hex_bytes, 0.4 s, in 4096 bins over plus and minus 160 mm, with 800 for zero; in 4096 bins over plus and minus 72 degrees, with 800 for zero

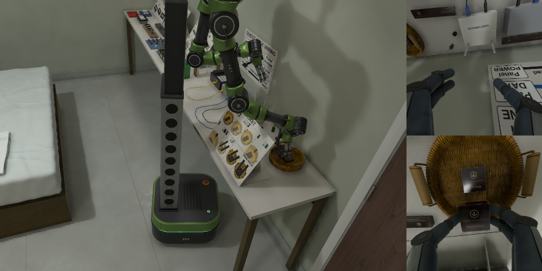R 530 1122 1334, 0 100 0, 36 0 -93, 48, tips 0 -32 145, 12 33 147, -12 33 147. L 428 887 1752, 42 91 3, -14 3 99, 69, tips 0 44 145, 12 -43 147, -12 -43 147. Base. Camera 1208, 5 62 78, 100 -8 0

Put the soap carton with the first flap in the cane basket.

81F80B9BF800800800BE1800800800800800800800800800800800800800800800723800800800800800800800800800800800800
